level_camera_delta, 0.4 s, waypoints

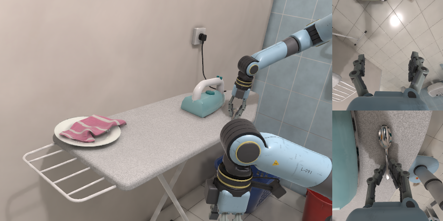R 361 533 1292, -3 99 11, 95 7 -32, 10. L 169 489 509, 1 100 0, 7 0 -100, 104. Camera 1426, 5 39 92, 99 -12 0

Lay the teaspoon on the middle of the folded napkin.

R500502500500500500501
